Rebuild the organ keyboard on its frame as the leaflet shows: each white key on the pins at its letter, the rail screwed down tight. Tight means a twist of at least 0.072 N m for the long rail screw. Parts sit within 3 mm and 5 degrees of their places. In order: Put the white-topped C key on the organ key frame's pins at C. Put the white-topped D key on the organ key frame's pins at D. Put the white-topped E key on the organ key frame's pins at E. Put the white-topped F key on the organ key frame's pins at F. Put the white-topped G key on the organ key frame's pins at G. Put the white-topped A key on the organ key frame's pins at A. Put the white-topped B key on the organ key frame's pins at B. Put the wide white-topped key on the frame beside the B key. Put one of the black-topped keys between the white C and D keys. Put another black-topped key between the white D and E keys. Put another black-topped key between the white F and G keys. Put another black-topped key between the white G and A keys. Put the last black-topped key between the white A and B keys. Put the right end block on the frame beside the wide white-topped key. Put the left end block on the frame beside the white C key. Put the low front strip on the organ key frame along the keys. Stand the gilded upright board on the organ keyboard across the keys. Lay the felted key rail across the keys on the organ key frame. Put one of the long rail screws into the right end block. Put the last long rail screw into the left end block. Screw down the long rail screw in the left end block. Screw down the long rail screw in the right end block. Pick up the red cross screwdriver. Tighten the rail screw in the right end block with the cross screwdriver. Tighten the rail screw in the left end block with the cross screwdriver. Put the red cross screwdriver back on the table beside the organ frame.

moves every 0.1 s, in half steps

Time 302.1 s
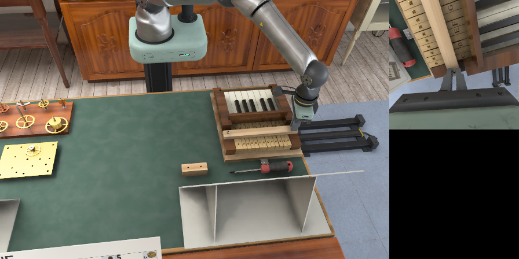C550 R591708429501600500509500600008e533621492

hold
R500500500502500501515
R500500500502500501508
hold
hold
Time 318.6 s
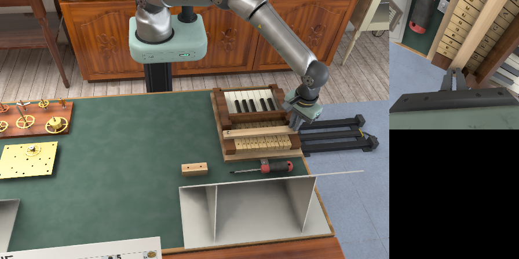C550 R591708429500600500444500583008e530621489

R500500500500616500500
R500500500499614502500
R500500500499576502500
R500500500500528500500
hold
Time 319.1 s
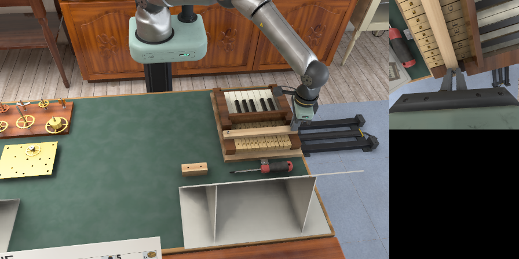C550 R591708429500600500509500600008e533621492

hold
R500500500500500500514
R500500500500500500508
hold
hold
R500500500500484500500
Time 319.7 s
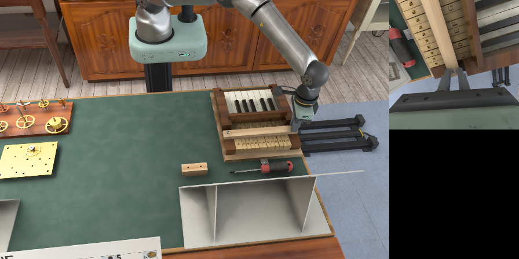C550 R591708429500600500509500600016e533621492

R500500500500442500500
R500500500500408500500
R500500500500396500500
R500500500501394498500
R500500500501394498500e479498481
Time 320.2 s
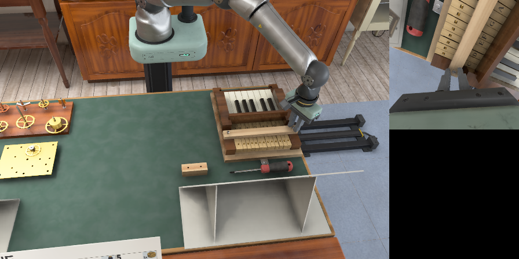C550 R591708429500600500434500575016e530620489

R500500500500394500500
R500500500500394500500
R500500500500394500500
R500500500500396500500
R500500500500394500500
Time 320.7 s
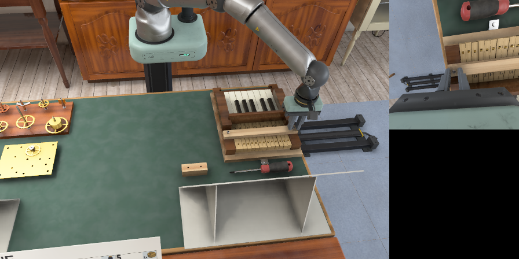C550 R591708429500600500401500483016e526621485

R500500500501394498500
R500500500501396498500
R500500500500396500500
R500500500500394500500
R500500500500394500500
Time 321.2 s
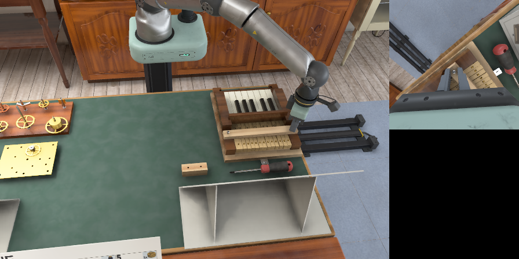C550 R591708429500600500463500407016e522622481

R498500499500394500500
R500500500500394500500
R500500500500412500484
R500500500500454500500
R500500500
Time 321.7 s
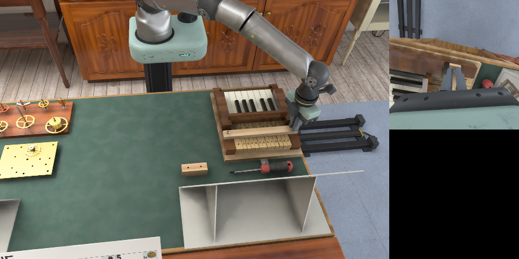C550 R591708429500600500542500409008e520623478

hold
R500500500500518500500
R500500500500560500500
R500500500500594500500
R500500500500608500500e509494508
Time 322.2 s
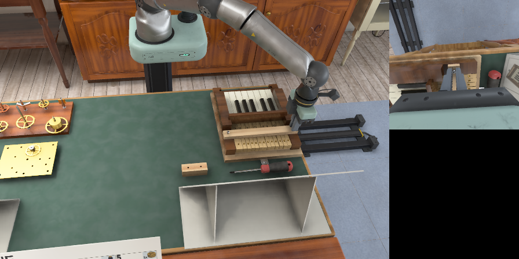C550 R591708429500600500503500400008e521622479

R500500500500610500500
R500500500500608500500
R500500500499608502500
R500500500499610502500
R500500500500610500500
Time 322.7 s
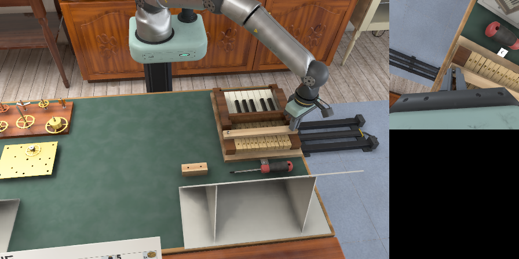C550 R591708429500600500414500449008e525621483

R500500500500608500500
R500500500500608500500
R500500500500610500500
R500500500502610501500
R500500500502608501500
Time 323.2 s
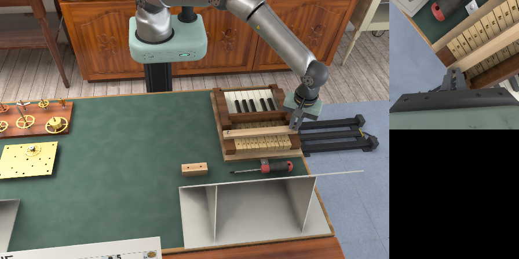C550 R591708429500600501413500549008e529620487

R500500500499608502500
R500500500499610502500
R498500499500594500500
R500500500500550500500
hold
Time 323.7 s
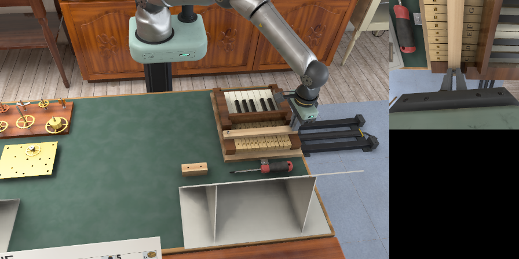C550 R591708429500600500479500598008e532621491

hold
R500500500500500500514
R500500500500500500510
R500500500500496500500
R500492500500460500500
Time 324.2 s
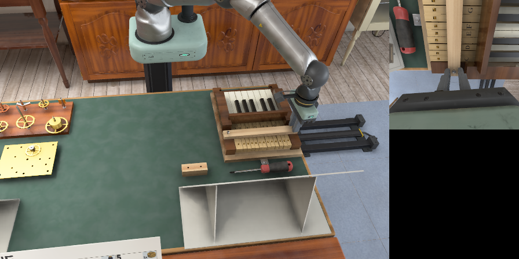C550 R591708429500600500478500598018e532621491

R497484501500416500500
R489476498500394500500
R479474498500388500500e465472483
R466476496500388500504
R453482494501388498500
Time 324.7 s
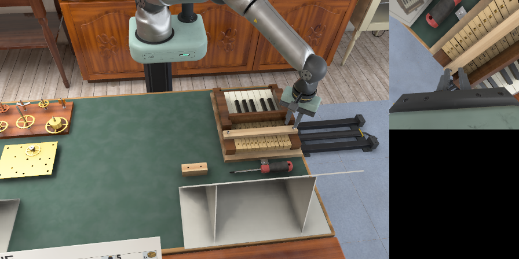C550 R587702428500600500408500538022e525614487

R438490494501388498500
R427496494500388500500
R422500493500388500500
R421500492500388500500
R419500491500388500503
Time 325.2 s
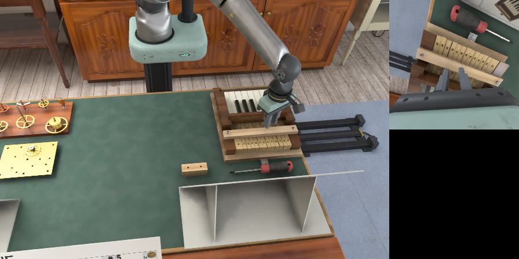C550 R567701426500600500423500436022e507603482

R419500491502388501500
R419500491502388501494
R421500492500388500500
R427500494500388500500e423492481
R434504494500388500500
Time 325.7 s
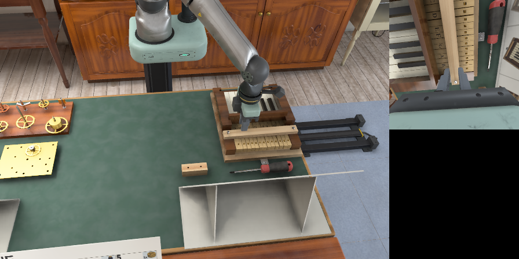C550 R545701423500600500520500402019e486598476

R444508493501388498500
R457512495500388500500
R475518497500390500500
R488520499500392500500
R496518499500426500500
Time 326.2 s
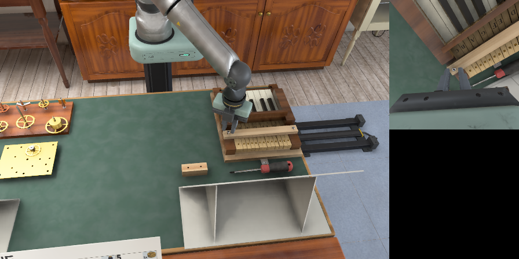C550 R535704422500600500596500471019e473602471

R500512500500472500500
R500510500
R500512500
R500512500
R500510500
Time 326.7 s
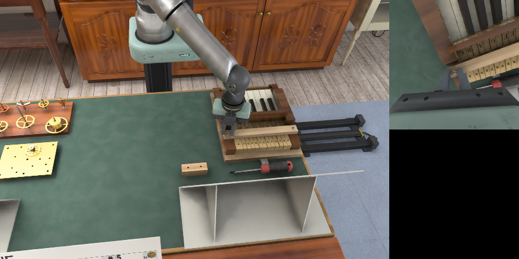C550 R535708422500600500599500483019e472604469

R500506500
R500506500
hold
hold
R500502500
R500500500
R500498500
R502498501500500500481
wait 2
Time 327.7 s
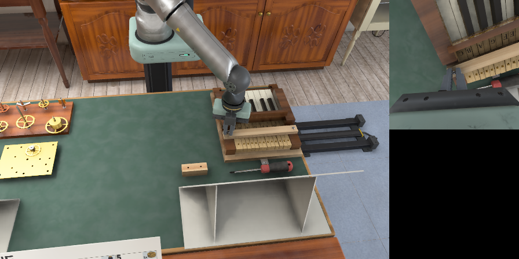C550 R535708422500600500599500483008e472604469

hold
R500500500500508500500
R500500500500550500500
R500500500500594500500
R500500500500612500500
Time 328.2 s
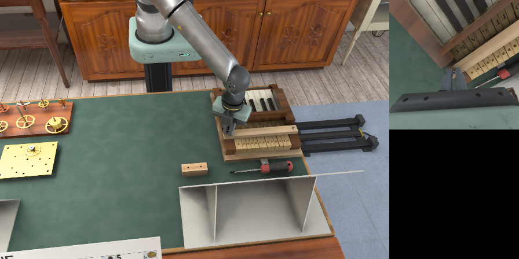C550 R535708422500600500585500447008e475602471

R500500500502616501500
R500500500502616501500
R500500500499616502500
R500500500499616502500
R500500500500616500500e529490515
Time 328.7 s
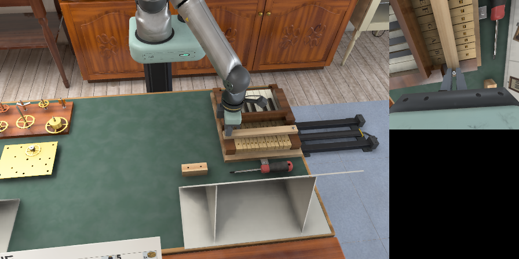C550 R535708422500600500490500401008e485597477

R500500500500616500500
R500500500502616501500
R500500500502616501500
R500500500500616500500
R500500500499614502500
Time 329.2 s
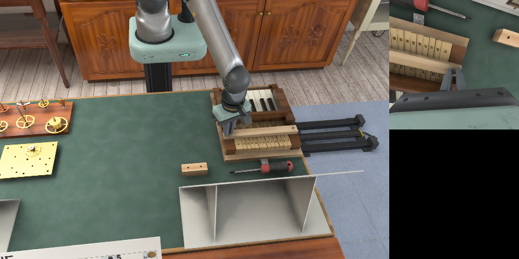C550 R535708422500600500406501466008e494595482

R500500500499614502500
R500500500500616500500
R500500500500616500500
R500500500502616501500
R500500500502616501500
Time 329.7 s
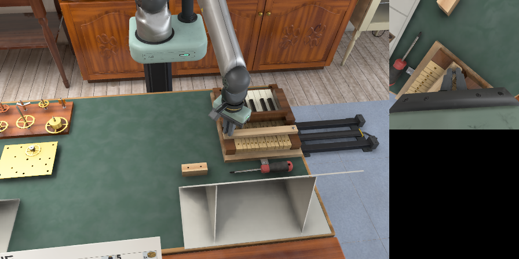C550 R535708422500600501428500570008e503595487

R500500500499616502500
R500500500499616502500
R500500500499616502500
R500500500499608502500
R500500500500566500500
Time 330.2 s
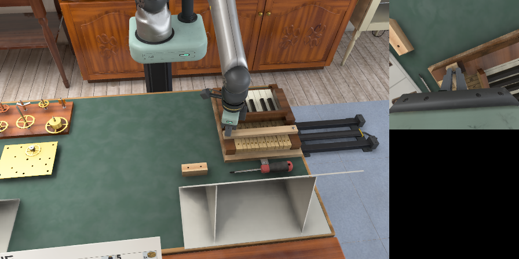C550 R535708422500600500530500596008e513596492

R500500500500520500500
hold
R500500500500500500500
R500500500500500500514
R500500500500500500508
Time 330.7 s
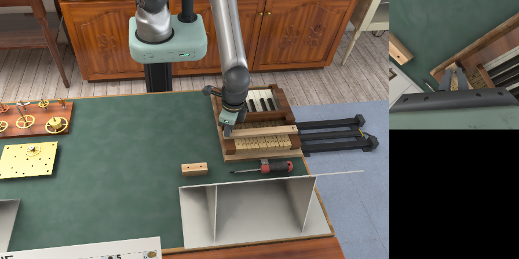C550 R535708422500600500538500592022e514597493

R500500500500492500500
R498500499500450500500
R498500499500406500500
R500500500500388500500
R502500501500384500500
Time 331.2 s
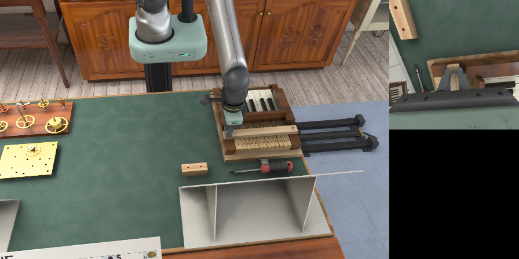C550 R535708422500600500480500598016e509595490

R500500500501384498500e457494478
R500500500501384498500
R500500500500384500500
R502500501500384500500
R500500500500384500500
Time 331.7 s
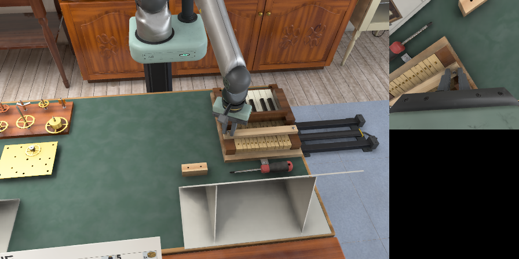C550 R535708422500600500403500524016e499595485

R498500499500384500500
R500500500501384498500
R500500500501384498500
R500500500500384500500
R500500500500384500500
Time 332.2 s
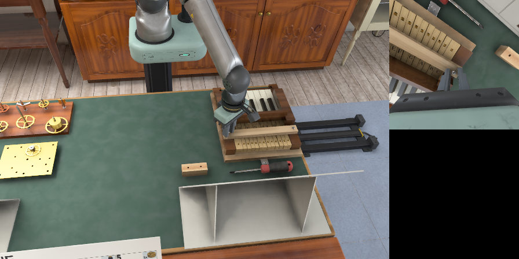C550 R535708422500600500437500423016e489596479

R500500500500386500500
R500500500500384500500
R502500501500384500500
R500500500500384500500
R500500500501384498500e460520477
